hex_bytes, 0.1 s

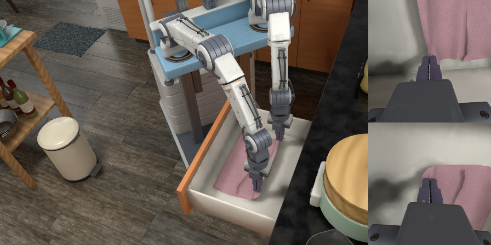R 72 1141 690, -4 100 -8, -89 0 46, 2. L 185 1141 903, 4 100 7, -89 0 45, 2. Camera 1889, -12 74 67, 99 16 0

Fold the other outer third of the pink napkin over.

80C8807817F37E9801F7D7FD88B77F800800800F8E
